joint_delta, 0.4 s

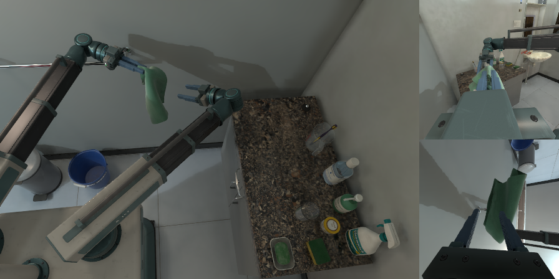R joints 50 111 109 62 -101 -96, 578 -482 1185, 54 70 -47, -79 61 0, 48. L joints -23 173 167 85 -95 -91, 623 -326 1276, -47 -88 -8, -88 47 0, 8. Torso joints 808. Camera -75 -442 2075, 43 -12 -90, -12 -99 7

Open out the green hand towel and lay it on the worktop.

L500500500501497500496
